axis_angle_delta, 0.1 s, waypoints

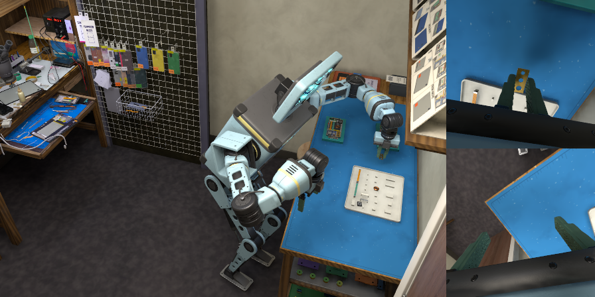R 389 -212 1057, 0 0 -100, 0 100 0, 110. L 474 392 918, 0 0 -100, 92 38 -1, 19. Base. Camera 850 -1358 2329, -47 60 -65, 79 61 0

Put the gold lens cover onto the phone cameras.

right position: 0.0 -0.1 0.1
left position: -0.8 7.3 0.0; rotation: 0.16 0.11 0.98 1.5; gripper: 1.7
base: 0.0 0.0 0.0
